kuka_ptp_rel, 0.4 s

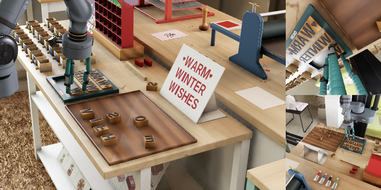R joints 83 -105 31 120 16 33 -8, 369 27 40, -3 20 -98, 0 -98 -20, 53. Torso joints 731. Base. Camera -115 -1456 766, 41 80 -44, 89 -45 1

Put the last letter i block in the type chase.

PTP_REL {A1 0.19, A2 1.72, A3 -2.72, A4 0.67, A5 -2.19, A6 2.67, A7 -1.13}
